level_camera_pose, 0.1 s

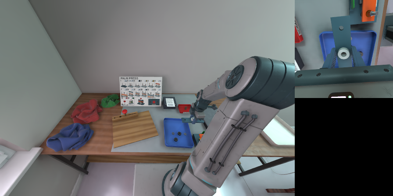R 325 588 418, 0 100 0, -1 0 -100, 36. Base. Head 0 42. Camera 1554, 0 67 74, 100 0 0
R581647354500600500499500400036 B500500500 E500500

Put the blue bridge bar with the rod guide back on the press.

R591647348500600500499500400000
